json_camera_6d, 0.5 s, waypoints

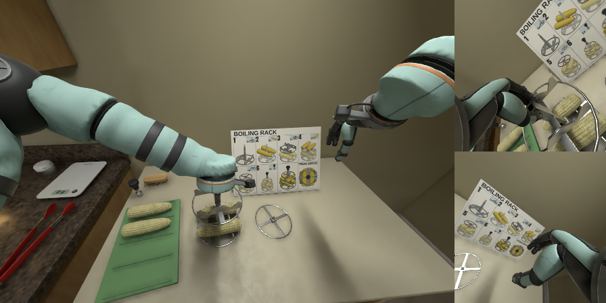R 266 -7 373, 0 80 60, 26 -58 77, 52, tips 13 7 104, 18 72 105, 3 71 105. L -33 123 482, -2 80 59, 21 58 -78, 13, tips 14 -26 105, 19 -52 105, 5 -52 105. Base. Camera 1447, 0 -80 -60
{"right": {"position": [0.266, -0.007, 0.373], "rotation": [-0.965, -0.161, 0.209, 0.264, -0.577, 0.773], "gripper": 0.052, "thumb": [0.013, 0.007, 0.104], "index": [0.018, 0.072, 0.105], "middle": [0.003, 0.071, 0.105]}, "left": {"position": [-0.033, 0.123, 0.482], "rotation": [0.977, -0.114, 0.180, 0.212, 0.583, -0.784], "gripper": 0.013, "thumb": [0.014, -0.026, 0.105], "index": [0.019, -0.052, 0.105], "middle": [0.005, -0.052, 0.105]}, "base": [0.000, 0.000, 0.000]}

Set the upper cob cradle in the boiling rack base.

{"right": {"position": [0.266, -0.007, 0.373], "rotation": [-0.965, -0.161, 0.209, 0.264, -0.577, 0.773], "gripper": 0.052, "thumb": [0.013, 0.006, 0.105], "index": [0.018, 0.071, 0.105], "middle": [0.003, 0.072, 0.105]}, "left": {"position": [-0.032, 0.155, 0.505], "rotation": [0.977, -0.113, 0.180, 0.212, 0.584, -0.784], "gripper": 0.000, "thumb": [0.015, -0.047, 0.097], "index": [0.018, -0.041, 0.101], "middle": [0.004, -0.042, 0.100]}, "base": [0.000, 0.000, 0.000]}
